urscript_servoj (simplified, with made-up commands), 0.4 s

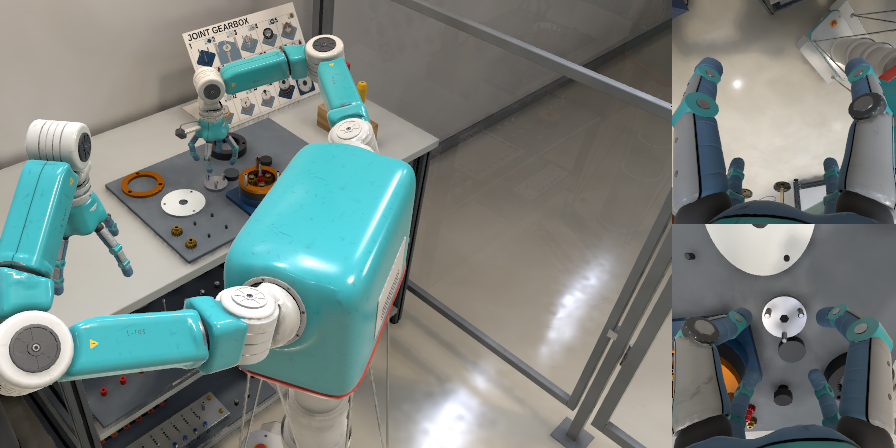R joints 79 81 -80 104 -82 80 -64, 448 -385 952, 0 0 -100, 22 -98 0, 78, tips 0 -45 123, 46 0 123, 0 46 123, -45 0 123. L joints 97 76 -46 115 -54 115 -16, 322 270 1205, 0 0 -100, 0 -100 0, 126, tips 0 73 123, 73 0 123, 0 -73 123, -73 0 123. Torso joints 432. Base. Camera -266 888 1947, 21 -74 -64, -94 -33 6
right: servoj([1.3833, 1.4144, -1.3939, 1.8132, -1.4306, 1.3877, -1.1129])
right: rq_move(98)
right: set_thumb([0.000, -0.045, 0.123])
right: set_index([0.046, 0.000, 0.123])
right: set_middle([0.000, 0.046, 0.123])
right: set_ring([-0.045, 0.000, 0.123])
left: servoj([1.6985, 1.3204, -0.7986, 2.0151, -0.9408, 2.0054, -0.2845])
left: rq_move(0)
left: set_thumb([0.000, 0.073, 0.123])
left: set_index([0.073, 0.000, 0.123])
left: set_middle([0.000, -0.073, 0.123])
left: set_ring([-0.073, 0.000, 0.123])
set_torso([0.432])
set_base([0.000, 0.000, 0.0000])

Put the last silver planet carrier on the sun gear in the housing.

right: servoj([1.3167, 1.3881, -1.4152, 1.8111, -1.4875, 1.3133, -1.0996])
right: rq_move(97)
right: set_thumb([0.000, -0.045, 0.124])
right: set_index([0.045, 0.000, 0.124])
set_base([0.000, 0.000, -0.0001])
